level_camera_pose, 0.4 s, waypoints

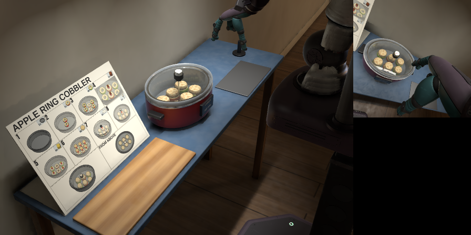R 163 566 1185, 0 100 0, -73 0 68, 96, tips 15 -12 123, 24 106 124, 7 106 125, -10 40 66, -21 39 60. Base. Camera 890, -1 59 81, 100 2 0
R541642546500600500427500568096t500500500i500500500m500500500r500500500l500500500 B500500500

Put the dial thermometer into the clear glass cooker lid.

done
